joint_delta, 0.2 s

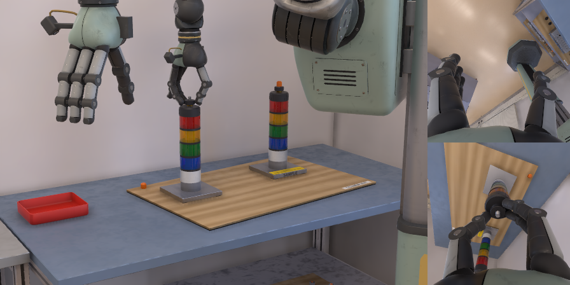R joints 116 45 -122 96 -77 17 146, 552 -312 270, -1 -1 -100, 99 -14 -1, 26, tips 0 -24 145, 23 15 147, 0 20 146, -23 83 143. L joints 14 130 -6 127 -72 36 -144, 338 446 405, 0 0 -100, 0 -100 0, 126, tips 0 76 145, 23 -74 147, 0 -74 147, -23 -74 147. Torso joints 797. Base. Camera -246 1357 608, 39 -89 -24, -92 -40 0

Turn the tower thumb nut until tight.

R519485463494528518229507t500497500i500509500m500503500r500512492 B500500500
